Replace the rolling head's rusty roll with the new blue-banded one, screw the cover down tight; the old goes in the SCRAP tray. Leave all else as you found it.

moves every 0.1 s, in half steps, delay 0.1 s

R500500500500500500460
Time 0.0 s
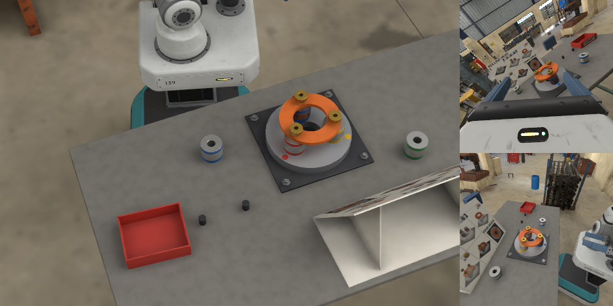C556 R540831590500515401408540506110e467769625

R496502492503506491460
R491506482508516477460
R485510470513528460460
R481516462519538445466
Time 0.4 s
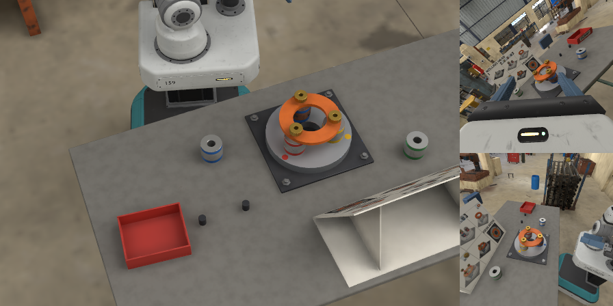C556 R538832587492521403417553518081e468769624

R478520459518548434500
R478522459515554431500
R479524461511558430500
R478524465507562429500
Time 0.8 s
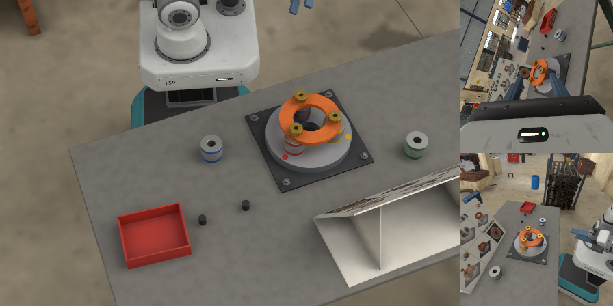C556 R534837578472542414466580550056e468769622

R479524468505568430500
R483526469502572431500
R487526470497576434500
R489526471495578435500
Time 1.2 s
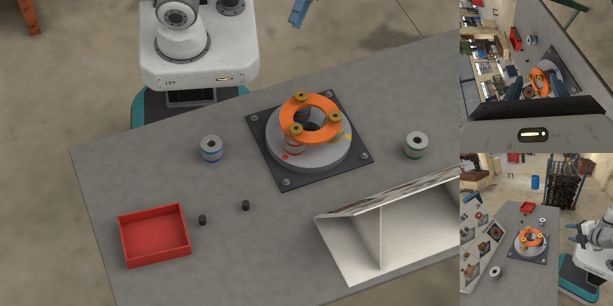C556 R530843571458562434537578550056e470769619

R493524472491580438500
R494522473491584440500
R499522472489588444500
R502522469489590446500
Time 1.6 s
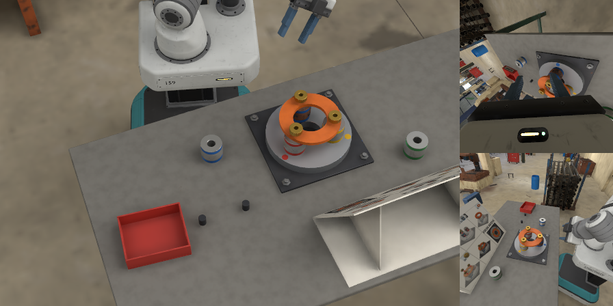C556 R529848565455579458586551505056e472770616

R505522466488592449500
R506518464489596452500
R507516460488598454500
R508516458489598456500
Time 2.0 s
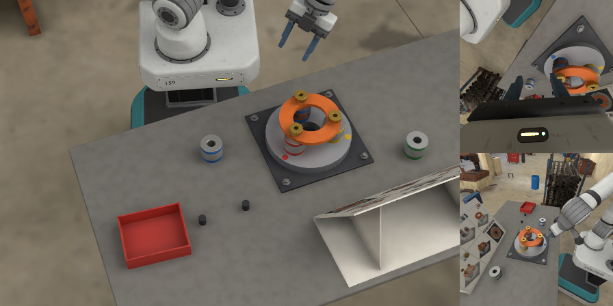C556 R531853556467593483573513433056e474770611

R509514454491600459500
R511512449492602461500
R510510444493604464500
R508508439496604467500
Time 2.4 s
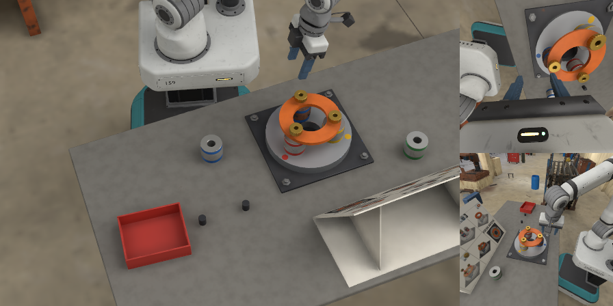C556 R533855547484599495516498401056e474771606

R504506444499590472500
R503504454499568477500
R501500473499542485500
R500500487500518494500
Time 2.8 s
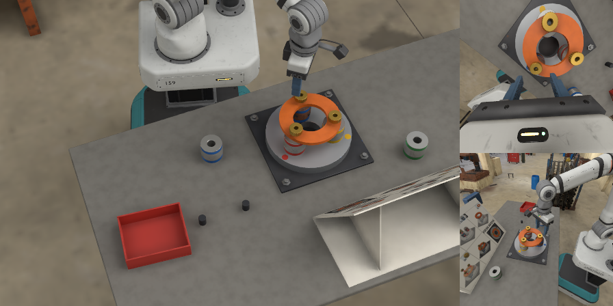C556 R534856537500600500463500407056e473772602

R501500498500504500500
hold
hold
hold
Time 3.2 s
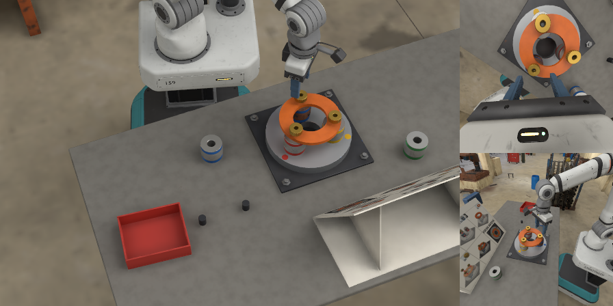C556 R534856537500600500462500408056e473772602

R503518503
R504536506500498500500
R506548506
R504548508
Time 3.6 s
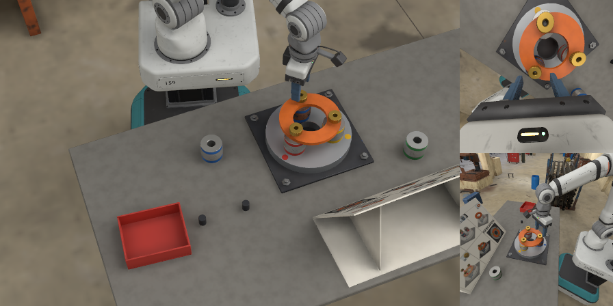C556 R535862538500600500462500407056e475772600

R501542504
R499534502
R500520500
hold
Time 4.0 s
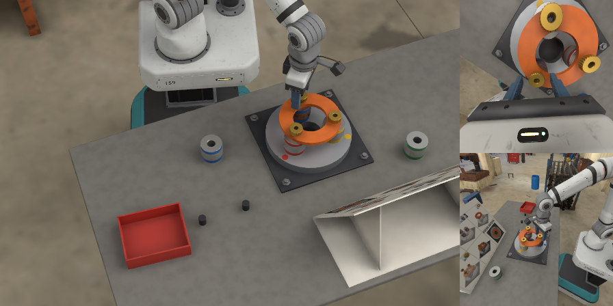C556 R535870538500600500462500407056e476773599

R500500500
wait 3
R500498500500498500460
R500500500500498500460
R500500500500500500460
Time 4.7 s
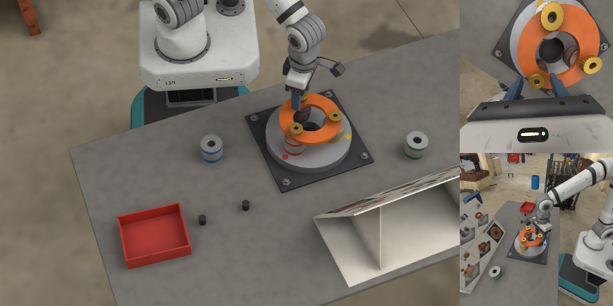C556 R535870538500600500463500407048e476773599

R500500500500500500460
R500498500500500500465
hold
R501498503500476500500
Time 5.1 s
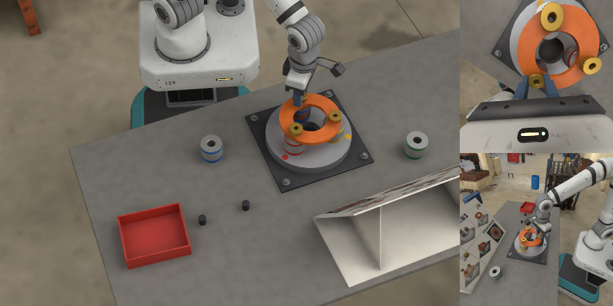C556 R535870538500600500463500407030e476773599

R501498503500432500500
R501498503500398500500
R501498503500388500500
R501498503500386500500
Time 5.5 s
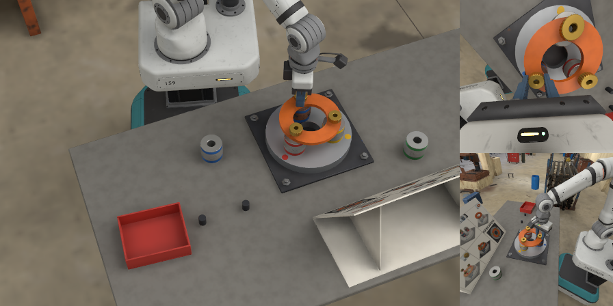C556 R535870538500600500516500401030e476773599

R501498503500386500500
R501498503500386500500
R501498504500386500500
R501498504500386500500
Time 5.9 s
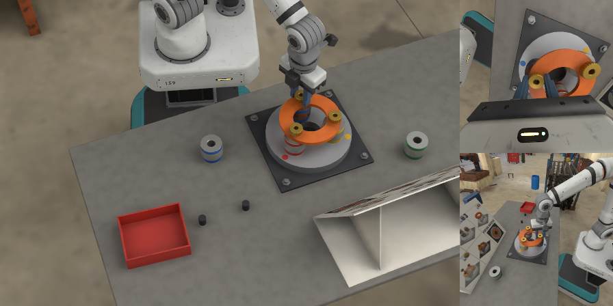C556 R535870538500600500589500454030e476773599

R501498504499386502500
R501498504499386502500
R499498504500386500500
R499498504500386500500
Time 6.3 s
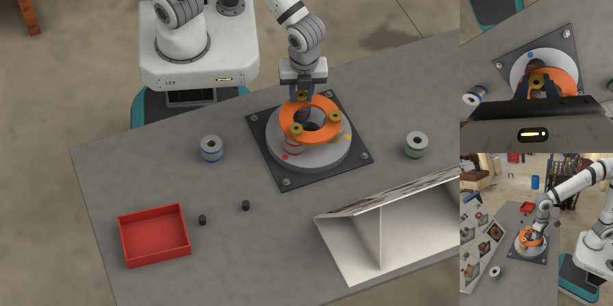C556 R535870538500600500594500535030e476773599

R499498504499386502500
R499498504499386502500
R497498503499386502500
R497498503499386502500
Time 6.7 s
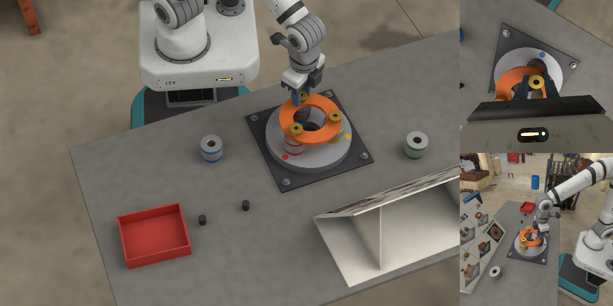C556 R535870538501600500546500589030e476773599

R497498503499386502500
R497498501499386502500
R497498501497386501500
R497498501497386501500
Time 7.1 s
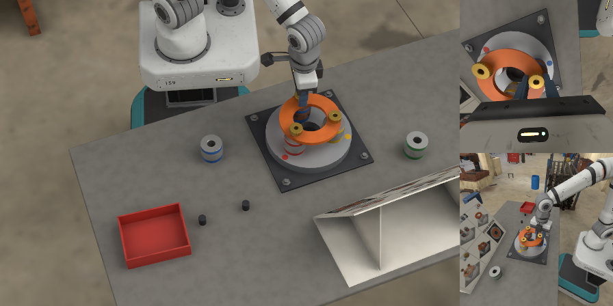C556 R536870538501600501465499594030e477773599

R497498501497386501500
R498498499497386501500
R498498499498386499500
R498498499498386499500
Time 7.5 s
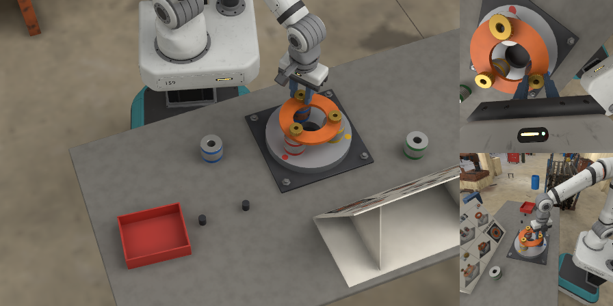C556 R535870538500600500407500536030e477773599

R498498499498388499500
R498498499500414500500
R501498498500458500500
R501498498500488500500
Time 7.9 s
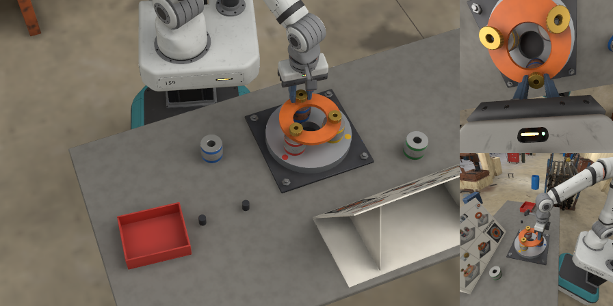C556 R535870538500600500405500468030e476773599

hold
hold
R501498498500500500515
R501498498500500500509
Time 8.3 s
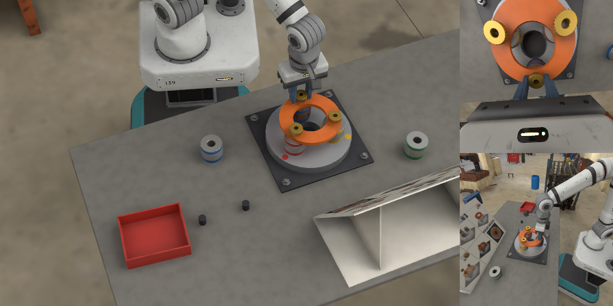C556 R535870538500600500406500466030e476773599

R500500500
R499500502500502500500
R500500500500526500500
R500500500500570500500
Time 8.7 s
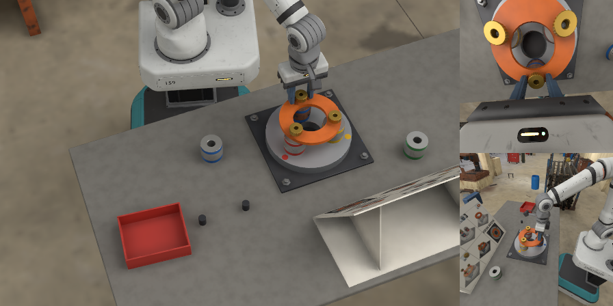C556 R535869538500600500404500472039e476773599

R500500500500602500500
R500500500500612500500
R500500500500612500500
R500500500500612500500
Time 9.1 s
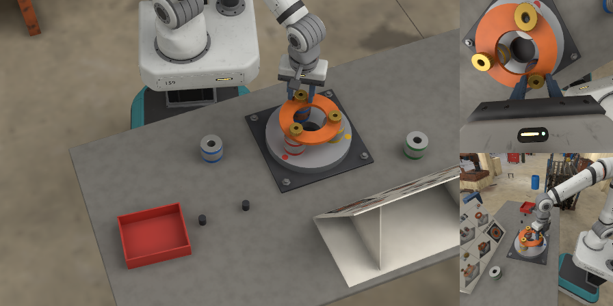C556 R535869538500600500408500540039e476773599

R500498500500612500500
R500498500500612500500
R500500500500612500500
R500500500500612500500
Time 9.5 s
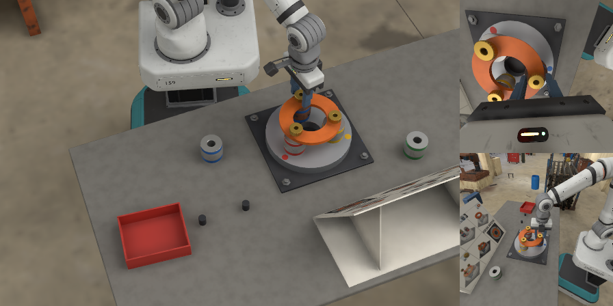C556 R535869538500600500478500597039e476773599

R500500500500612500500
R500500500501612498500
R499500502501612498500
R499498502500614500500
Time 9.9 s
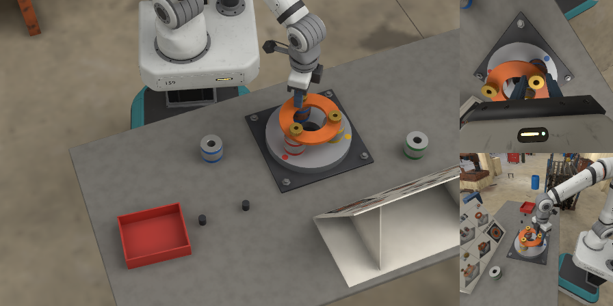C556 R535869538500600500548500588039e476773599

R500500500500614500500
R500500500500612500500
R500500500500612500500
R500500500501612498500
